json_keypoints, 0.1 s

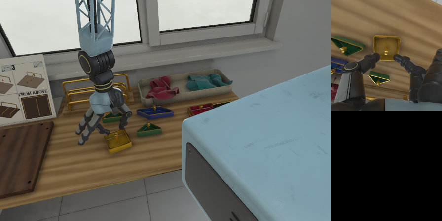R 704 215 86, 0 0 -100, 0 100 0, 35, tips 0 -30 176, 30 124 157, 0 28 178, -30 124 157. Camera 63 298 611, 72 -35 -60, -46 -89 -4
{"arm": {"points": [703.3, 215.1, 205.7, 703.5, 187.7, 85.7, 703.6, 242.9, 85.8], "thumb": [0.0, -30.2, 175.8], "index": [30.3, 124.4, 157.3], "middle": [0.0, 28.3, 177.8], "ring": [-30.3, 124.4, 157.3]}}

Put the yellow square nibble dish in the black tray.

{"arm": {"points": [702.8, 214.3, 192.5, 703.2, 186.9, 72.5, 703.2, 242.2, 72.6], "thumb": [0.0, -30.3, 175.7], "index": [30.3, 123.9, 157.2], "middle": [0.0, 28.4, 177.7], "ring": [-30.3, 123.9, 157.2]}}
